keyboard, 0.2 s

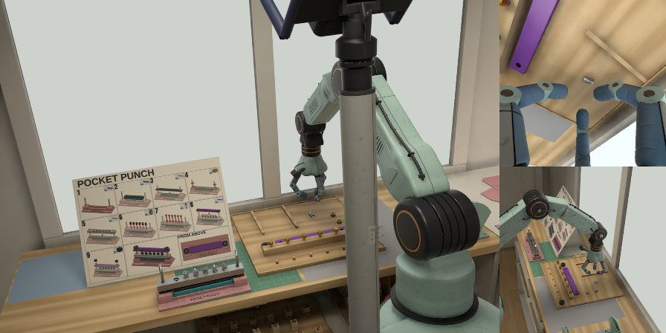R 148 701 1395, 0 100 0, -35 0 94, 36, tips 0 -30 134, 21 12 133, -20 12 133. Base. Camera 787, -3 38 92, 100 7 0

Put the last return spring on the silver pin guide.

> x5 thumb 0 3 0
